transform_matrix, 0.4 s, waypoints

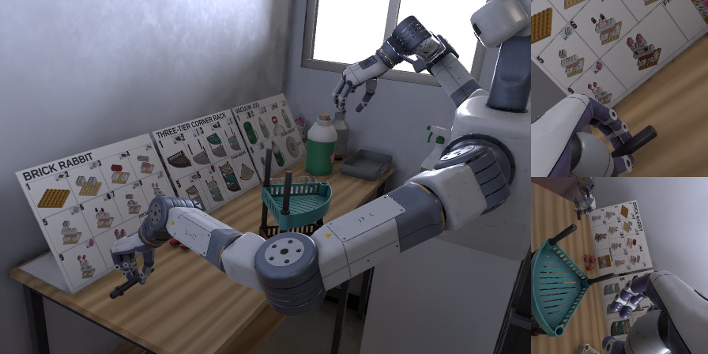R 401 -110 412, 25 -24 -94, 71 70 1, 30, tips 15 24 124, 24 69 125, 7 69 125, -10 41 66, -21 39 60. L 688 376 58, 4 3 -100, -100 1 -4, 11, tips 15 -31 125, 24 -57 125, 7 -56 126, -10 -42 57, -22 -41 51. Camera 32 1022 659, 44 -82 -36, -87 -49 6
right matrix: -0.654 0.714 0.248 0.401 0.675 0.700 -0.236 -0.110 -0.342 0.013 -0.940 0.412; gripper: 0.030; thumb: 0.015 0.024 0.124; index: 0.024 0.069 0.125; middle: 0.007 0.069 0.125; ring: -0.010 0.041 0.066; little: -0.021 0.039 0.060
left matrix: -0.008 -0.999 0.036 0.688 -0.999 0.009 0.032 0.376 -0.033 -0.035 -0.999 0.058; gripper: 0.011; thumb: 0.015 -0.031 0.125; index: 0.024 -0.057 0.125; middle: 0.007 -0.056 0.126; ring: -0.010 -0.042 0.057; little: -0.022 -0.041 0.051

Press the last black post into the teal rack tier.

right matrix: -0.654 0.718 0.241 0.401 0.679 0.696 -0.231 -0.111 -0.334 0.012 -0.943 0.412; index: 0.025 0.069 0.125; ring: -0.010 0.041 0.065
left matrix: -0.008 -0.999 0.034 0.672 -0.999 0.006 -0.054 0.347 0.053 -0.034 -0.998 0.083; gripper: 0.000; thumb: 0.018 -0.058 0.115; index: 0.021 -0.044 0.121; middle: 0.005 -0.042 0.119; ring: -0.010 -0.042 0.056; little: -0.021 -0.041 0.051
